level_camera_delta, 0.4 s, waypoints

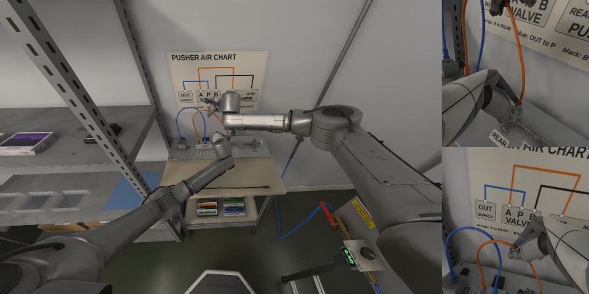R -60 422 685, -45 86 24, 8 -23 97, 0, tips 18 45 135, 19 56 136, 7 48 68, -11 47 60. L 39 590 680, 53 62 58, 74 0 -67, 0, tips 17 -39 134, 18 -61 135, 7 -49 68, -11 -47 60. Base. Head 3 44. Camera 672, 0 70 71, 100 0 0

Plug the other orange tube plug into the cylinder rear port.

R500500499t502515495i501485494m500500500r500500500 L500499499500500500500t504470487i507531484m500500500r500500500 B500500500
